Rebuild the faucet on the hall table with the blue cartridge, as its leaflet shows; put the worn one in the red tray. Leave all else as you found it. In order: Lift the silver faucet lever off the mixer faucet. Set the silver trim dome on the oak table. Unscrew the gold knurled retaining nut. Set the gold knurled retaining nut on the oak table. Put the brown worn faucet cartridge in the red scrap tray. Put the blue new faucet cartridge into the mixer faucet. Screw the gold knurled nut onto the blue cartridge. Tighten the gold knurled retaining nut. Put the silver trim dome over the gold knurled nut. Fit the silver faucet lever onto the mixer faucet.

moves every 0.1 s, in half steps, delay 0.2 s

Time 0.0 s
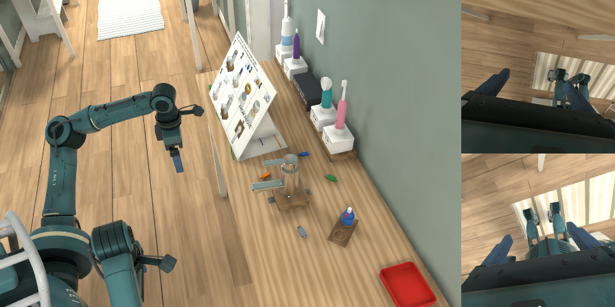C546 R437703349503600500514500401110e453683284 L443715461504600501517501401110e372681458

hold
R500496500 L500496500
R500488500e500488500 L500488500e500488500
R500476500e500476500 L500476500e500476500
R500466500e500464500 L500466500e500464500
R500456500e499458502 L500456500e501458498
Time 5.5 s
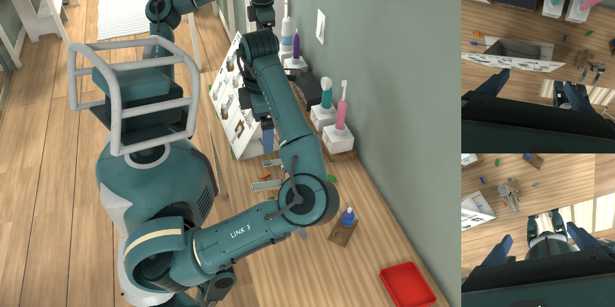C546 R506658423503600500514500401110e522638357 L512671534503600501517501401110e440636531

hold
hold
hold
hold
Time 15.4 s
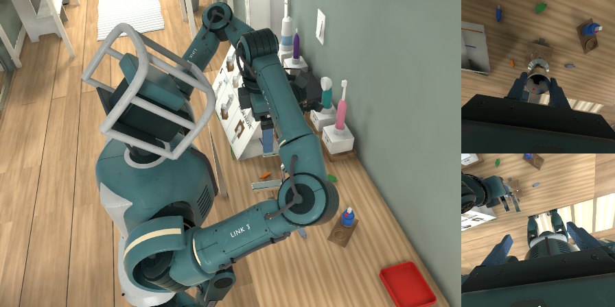C546 R506658423503600500514500401110e522638357 L525717459504600501522501403044e482639516

L500496500
hold
hold
hold
R504506502 L496496505
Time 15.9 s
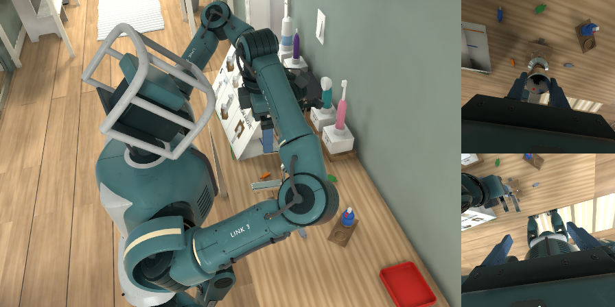C546 R506658423503600500514500401110e522638357 L525715459504600501522501403044e481638516

R506514505e498496495 L493492510
R510522507e494490489 L490488517
R514526509500500500495e493488486 L485486522
R518534513500498500500e496492489 L481484526
R522540515e497494492 L479482530
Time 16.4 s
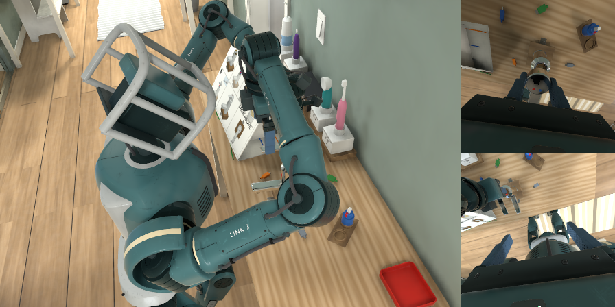C546 R507660424503600500514500401110e521637356 L524714461504600501523501403044e479638518

R523544517e497496496 L479480535
R521542521500500500495e496496503 L477482536
R519542525e501504512 L474486536
R518540528501498498500e508512517 L474488536
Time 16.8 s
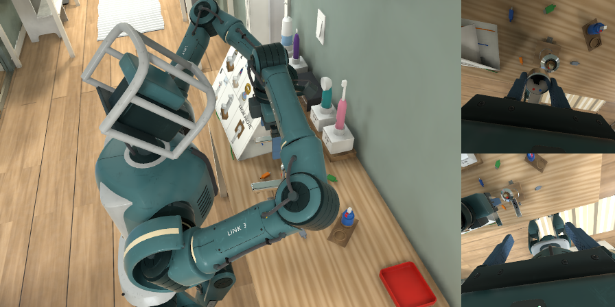C546 R511669427503600500515499401105e521636355 L520710467504600501522500403044e472638523

R517540530e510516522 L476490537
R514540531500498500495 L476494537
R513538533 L478496538
R513538533 L477496540
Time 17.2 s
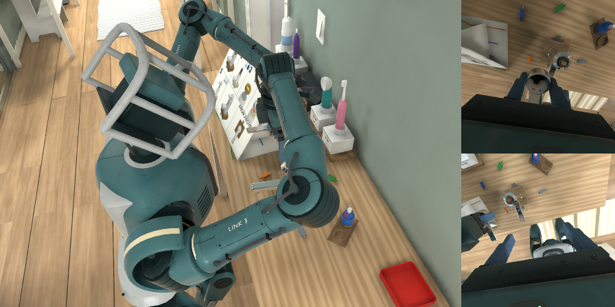C546 R515677432504600500516499401100e522638358 L515707475504600501522500403044e463641529

R513536535 L476496537
R513536535500500500496 L476496537e465532523
R513536535 L475496539
R513536535503498499497 L475496539
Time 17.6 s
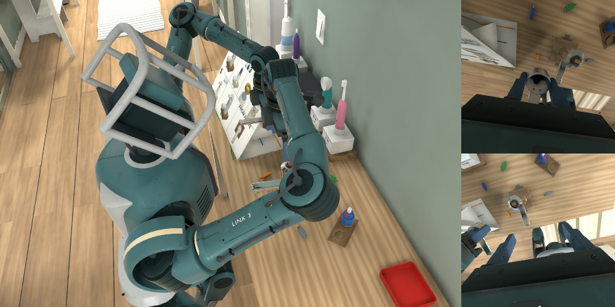C546 R518686440503600500517499401095e523642365 L510707483504600501523500403044e454645535

R513538535 L476496537
R513538533 L476496537
R513538533500498500500 L475496539
R514536535500498500495 L475496539501500503500
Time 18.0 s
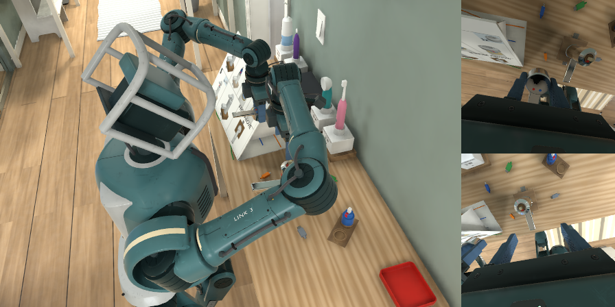C546 R521693447503600500517500402088e524646371 L504706491504600501522500403044e446653539

R513538535 L476496537
R512540530 L476496537
R511542527 L475496539
R511542525500498500495 L475496539
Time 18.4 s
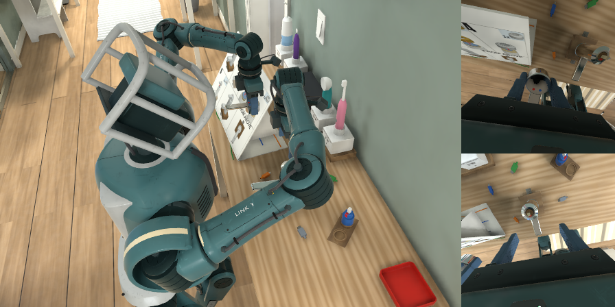C546 R524702454503600500518500402083e524651378 L499705500503600501522501403044e439661542

R507548519 L475496539
R503548512 L477498536
R502542505 L478498532
R502536501 L481496526
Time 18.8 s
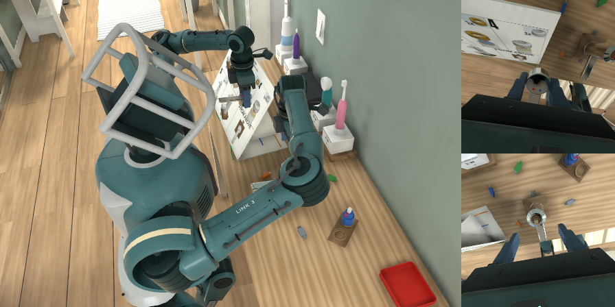C546 R526711459503600500519499402078e524657384 L494704508503600501522501403044e432672544

R500526500 L486496520
R500520500501498498497 L491498514
R500510500500498500497
R500504500500500500500
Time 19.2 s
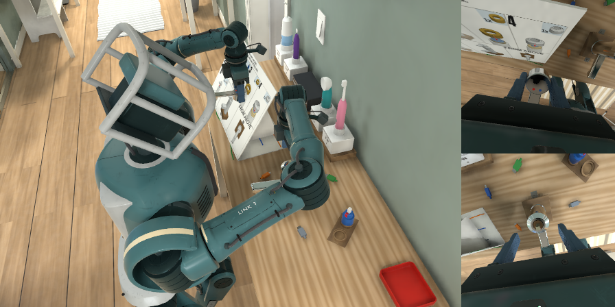C546 R526719460503600500519500402078e525661384 L490704514503600502522501403044e429679544

L500498500
hold
hold
L500500500
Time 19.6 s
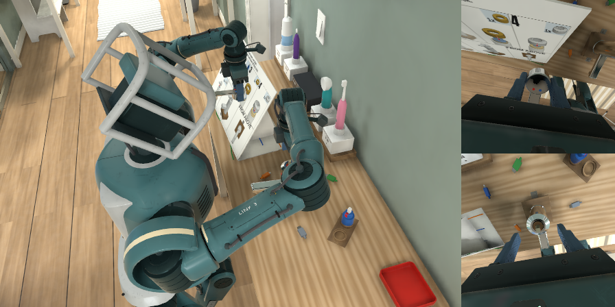C546 R526720460503600500520500402075e525661384 L489704515503600502522501403044e428680544

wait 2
R500504500
R501510498
R498518499e500502500
R500524500500500500497
R500530500
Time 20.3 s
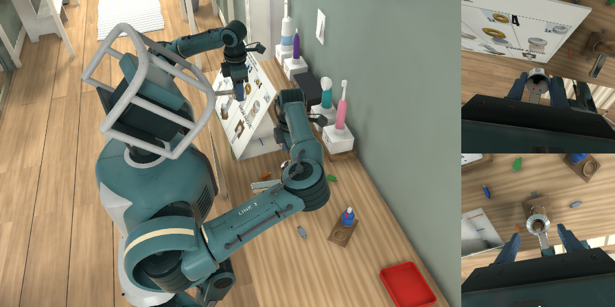C546 R526721460503600500520500402075e525662384 L489704515503600502522501403044e428680544

R500534500
R498534499
R498528499
R500520500
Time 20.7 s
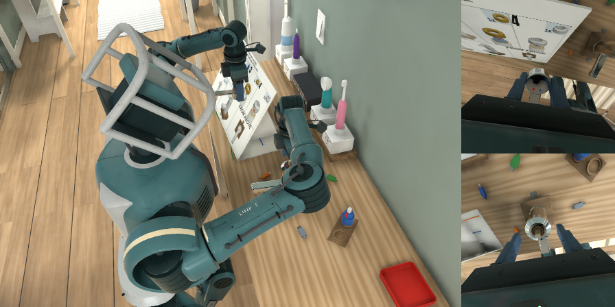C546 R526727460503600500520500402072e526664385 L489704515503600502522501403044e428680544

R500514500500500500497
R500508500500500500497
hold
hold
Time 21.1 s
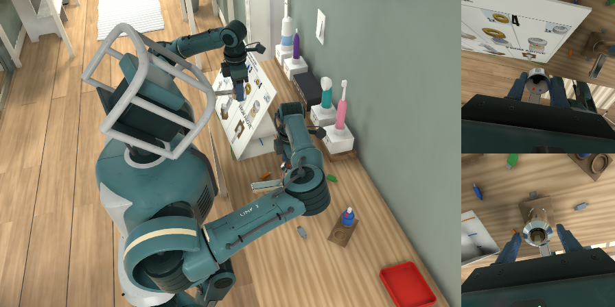C546 R526732460503600500520500402072e526666385 L489704515503600502522501403044e428680544

R500500500500500500460
R500500500500500500460
R500500500500500500460
R500500500500500500490
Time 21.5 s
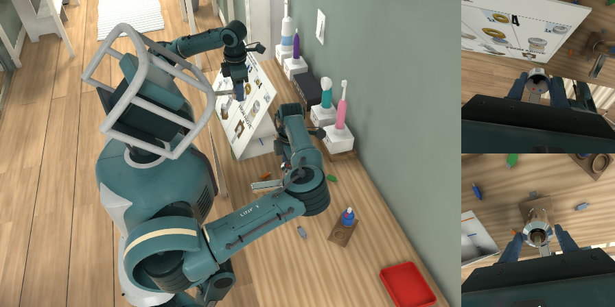C546 R526733460503600500520500402060e526667385 L489704515503600502522501403044e428680544

R500500500500500500490
R500500500500500500490
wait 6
R500498500
R500496500
R500494500
R500492500
R501492498
R501494498
